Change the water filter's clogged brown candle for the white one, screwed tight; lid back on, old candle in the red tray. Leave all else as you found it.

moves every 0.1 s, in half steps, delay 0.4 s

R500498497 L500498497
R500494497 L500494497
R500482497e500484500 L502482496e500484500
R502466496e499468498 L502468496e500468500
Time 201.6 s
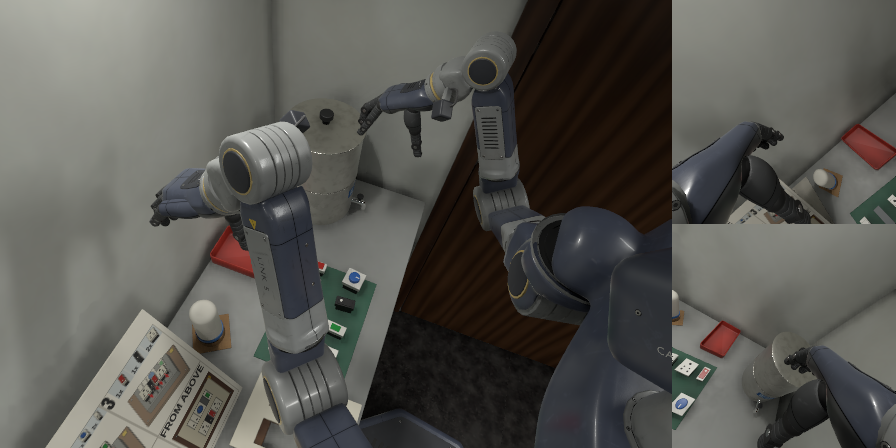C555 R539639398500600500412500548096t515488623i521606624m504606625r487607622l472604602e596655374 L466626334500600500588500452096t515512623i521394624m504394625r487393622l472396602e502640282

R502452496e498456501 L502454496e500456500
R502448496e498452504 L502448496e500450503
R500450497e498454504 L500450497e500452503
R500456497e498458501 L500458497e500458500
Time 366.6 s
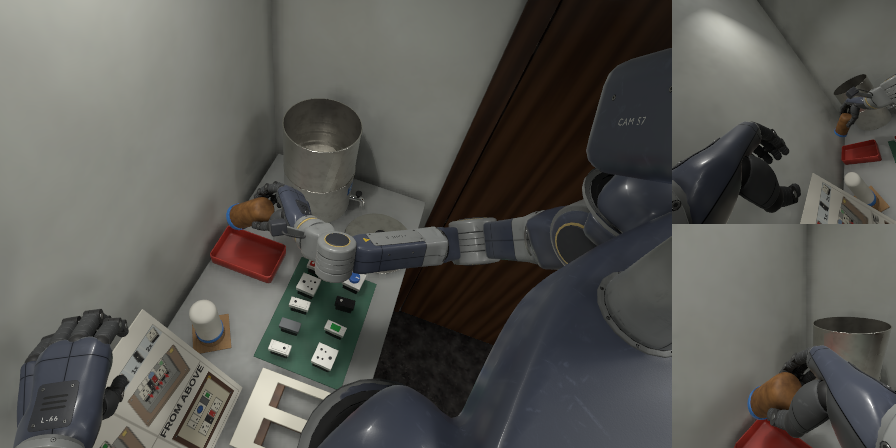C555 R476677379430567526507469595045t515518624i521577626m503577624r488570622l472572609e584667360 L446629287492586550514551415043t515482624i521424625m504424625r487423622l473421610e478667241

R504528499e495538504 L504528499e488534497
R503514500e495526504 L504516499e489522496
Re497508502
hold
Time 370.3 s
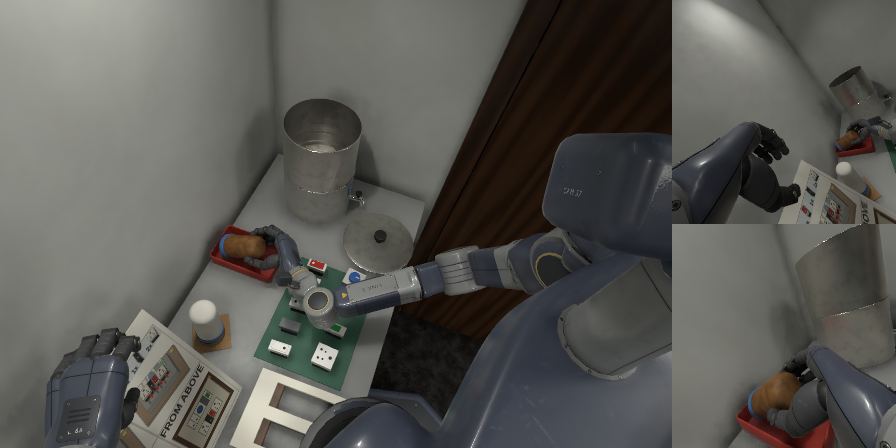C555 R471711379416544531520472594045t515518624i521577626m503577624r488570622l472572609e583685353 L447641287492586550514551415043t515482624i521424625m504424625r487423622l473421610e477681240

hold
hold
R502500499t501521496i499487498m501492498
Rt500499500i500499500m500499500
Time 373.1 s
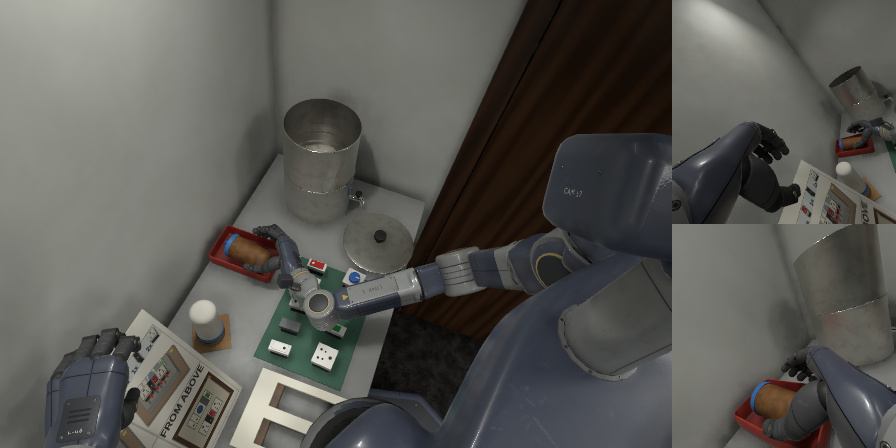C555 R471712378416544531521472594072t515504624i521590626m504590625r488590621l472592608e583685353 L447641287492586550514551415043t515482624i521424625m504424625r487423622l473421610e477681240

R513438490501490492500
R510450490502484486500
R508464491505478483500
R505472491505474481500
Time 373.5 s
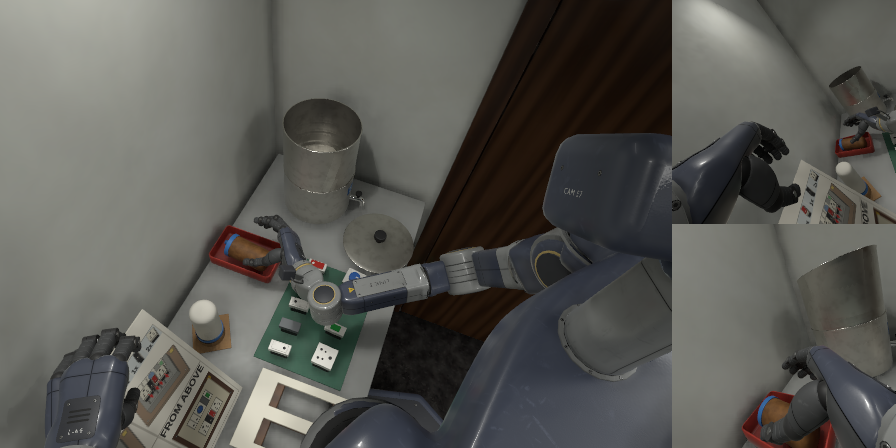C555 R473701378416544531520472594083t515498624i521595626m504596625r487596621l472597606e585685353 L447641287492586550514551415043t515482624i521424625m504424625r487423622l473421610e477681240

R504474489505474481500
R504476489507476479500e510482535
R501482489507476479500e504476540
R499484488504476479500e499472541 L502498499
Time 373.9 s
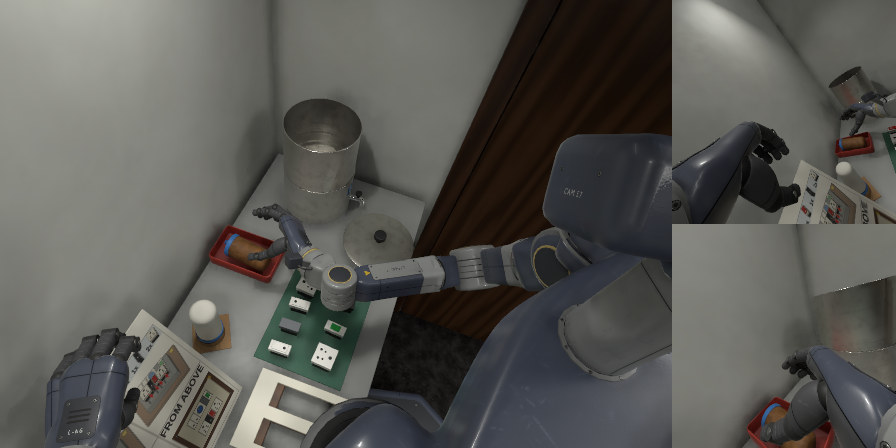C555 R474692375418553521504469595083t515498624i521595626m504596625r487596621l472597606e590685355 L447641287492586550514551415043t515482624i521424625m504424625r487423622l473421610e477681240

R499484488504476479500e498470542
R500484487507474479500e495466545
R499486488507476479500e493462546
R497486490505476481500
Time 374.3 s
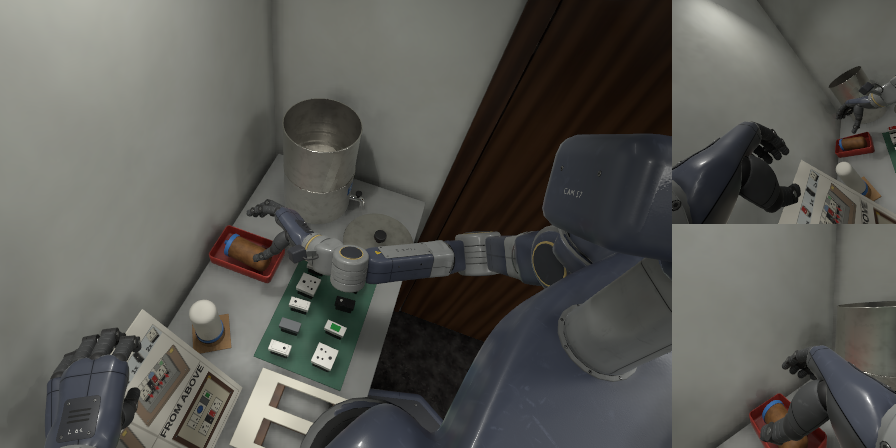C555 R474688372424565509481466592083t515498624i521595626m504596625r487596621l472597606e593682362 L447641287492586550514551415043t515482624i521424625m504424625r487423622l473421610e477681240

R497488490504476479500
R496488488506476478500
R493490485507476479500
R492492483507476479500
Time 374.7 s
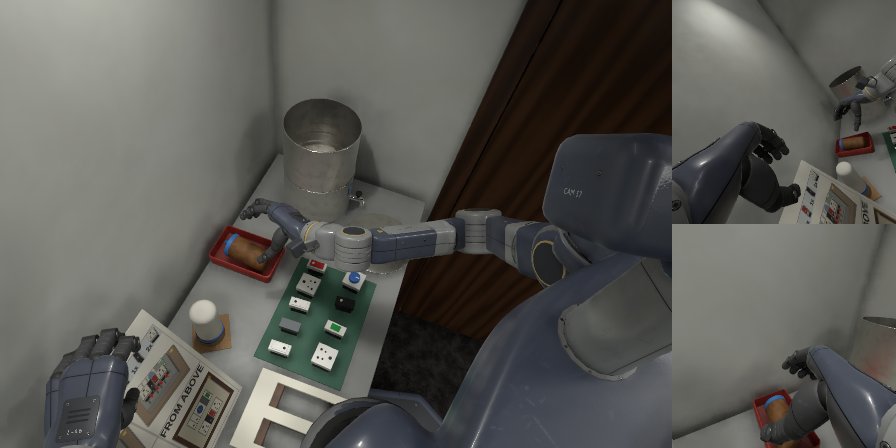C555 R474685369435576499459467585083t515498624i521595626m504596625r487596621l472597606e591674371 L446641287492586550514551415043t515482624i521424625m504424625r487423622l473421610e477681240

R489492483508478478500
R487492480508478478500e458444528
R484492477508478478500e454444523
R485494474510480477500e450448514
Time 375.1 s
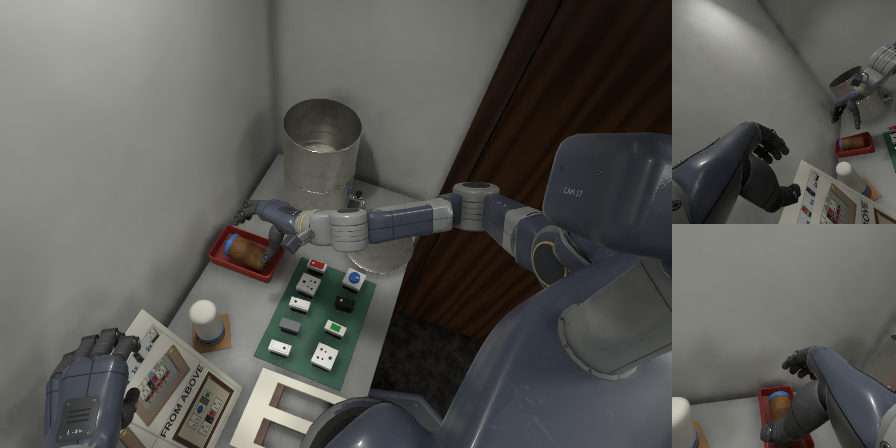C555 R473684366449586491440472574083t515498624i521595626m504596625r487596621l472597606e588665380 L446641287492586550514551415043t515482624i521424625m504424625r487423622l473421610e477681240

R483494472510480477500
R481494469510480477500
R480496468511480479500
R479496463511478479500
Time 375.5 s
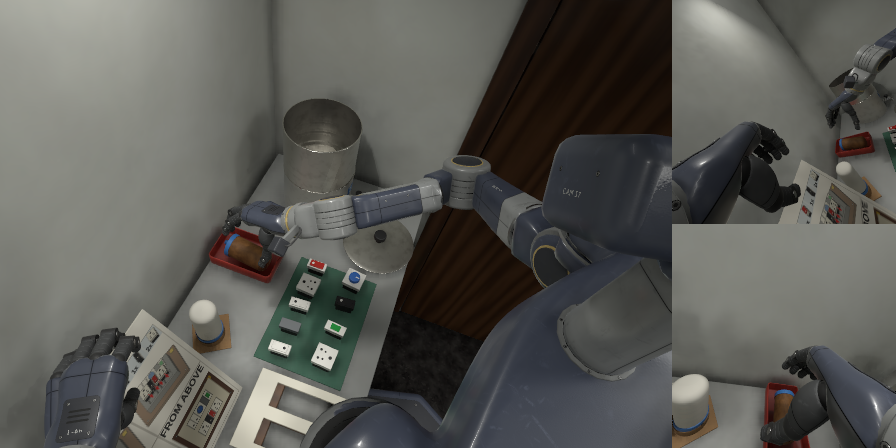C555 R470683362466594490424479561083t515498624i521595626m504596625r487596621l472597606e579653386 L446641287492586550514551415043t515482624i521424625m504424625r487423622l473421610e476681240

R476494460510478480500
R473494455508478481500e437462475
R469496451508476484500e438466470
R467500447507476489500e446480466
